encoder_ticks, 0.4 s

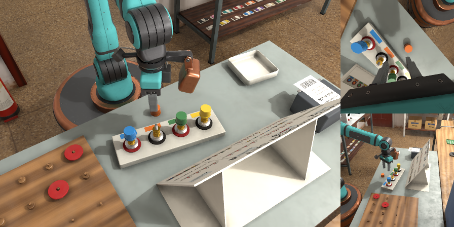R joints 31 -4 105 0 79 -62, 539 -286 109, 0 0 -100, -51 86 0, 46. Camera 866 -693 664, -36 54 -76, 83 55 -1
2400,2008,3240,2049,2944,1347,46

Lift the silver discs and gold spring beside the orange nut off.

2425,2072,3176,2049,2941,1679,46
